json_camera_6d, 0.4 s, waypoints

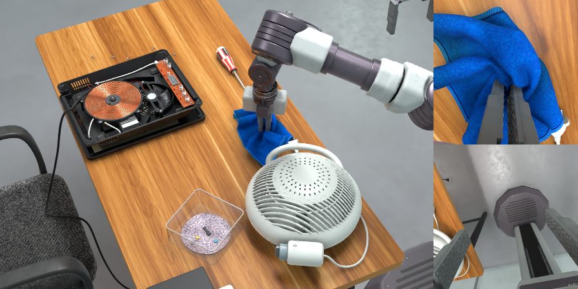R 476 -301 1769, 4 68 73, 92 -32 24, 104. L 130 -37 1963, 4 68 73, 98 13 -17, 8. Camera 2171, -4 -68 -73
{"right": {"position": [0.476, -0.301, 1.769], "rotation": [-0.394, -0.661, 0.639, 0.918, -0.316, 0.240], "gripper": 0.104}, "left": {"position": [0.130, -0.037, 1.963], "rotation": [0.207, -0.719, 0.664, 0.977, 0.125, -0.170], "gripper": 0.008}}

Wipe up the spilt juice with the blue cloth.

{"right": {"position": [0.476, -0.301, 1.769], "rotation": [-0.394, -0.661, 0.638, 0.918, -0.315, 0.241], "gripper": 0.104}, "left": {"position": [0.123, -0.044, 1.971], "rotation": [0.209, -0.722, 0.660, 0.977, 0.126, -0.171], "gripper": 0.004}}
